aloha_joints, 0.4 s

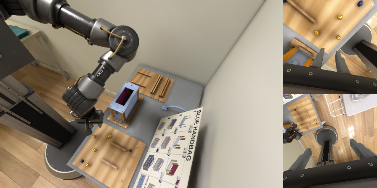R joints 136 27 -95 137 -68 39 -154, 336 -154 516, 0 0 -100, 0 -100 0, 110. L joints 73 20 -114 115 -70 -27 127, 357 150 97, 0 0 -100, -84 -55 0, 32. Torso joints 860. Camera 676 56 735, -29 50 -82, 85 53 2
[1.279, 0.350, -1.987, 2.015, -1.214, -0.464, 2.220, 0.29, 2.378, 0.469, -1.657, 2.386, -1.191, 0.688, -2.689, 1.00, 0.860]

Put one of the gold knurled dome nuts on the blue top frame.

[1.154, 0.256, -1.970, 1.853, -1.179, -0.527, 2.471, 0.26, 2.378, 0.467, -1.656, 2.385, -1.191, 0.689, -2.688, 1.00, 0.860]
